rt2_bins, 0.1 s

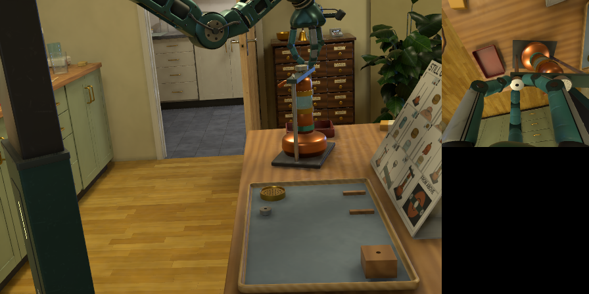R 652 -52 263, 0 0 -100, -99 -13 0, 23, tips 0 -17 153, 20 12 153, -17 10 152. Base. Camera -283 -1184 484, 46 83 -30, 86 -50 -9

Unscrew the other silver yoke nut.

0 128 127 128 128 128 139 241 128 130 128 128 128 128 126 129 128 128 128 128
